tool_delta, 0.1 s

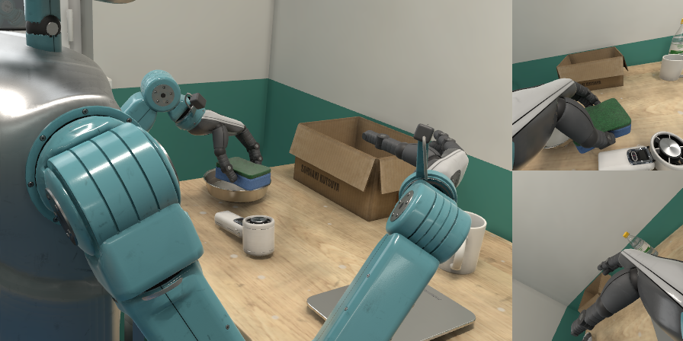R 225 246 835, -39 -12 91, 91 10 40, 96, tips 15 -12 123, 21 106 124, 4 106 125. L 6 425 1157, 45 85 -29, -64 7 -77, 52, tips 15 -13 125, 21 -80 126, 4 -80 125. Camera 542, 2 34 94, 100 -7 0

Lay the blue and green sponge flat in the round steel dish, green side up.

L475470488511499484485t500497500i500502500m500502500
